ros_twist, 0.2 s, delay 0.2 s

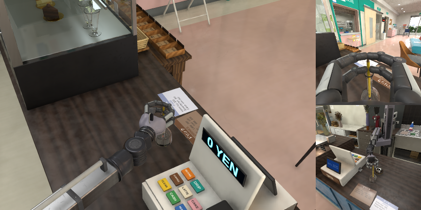R 399 899 184, 11 99 -2, 99 -11 -1, 0, tips 18 -7 129, 18 4 129, -18 9 130, -18 -9 130. Camera 645 -31 1036, -21 72 -66, 96 28 1

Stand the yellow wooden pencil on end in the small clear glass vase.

twist: {linear: {x: 0.000, y: 0.000, z: -0.005}, angular: {x: 0.00, y: 0.00, z: 0.00}}
gripper: {position: 0.000}
thumb: {thumb_x: 0.000, thumb_y: 0.000, thumb_z: 0.000}
index: {index_x: 0.000, index_y: 0.000, index_z: 0.000}
middle: {middle_x: 0.000, middle_y: 0.000, middle_z: 0.000}
ring: {ring_x: 0.000, ring_y: 0.005, ring_z: 0.000}
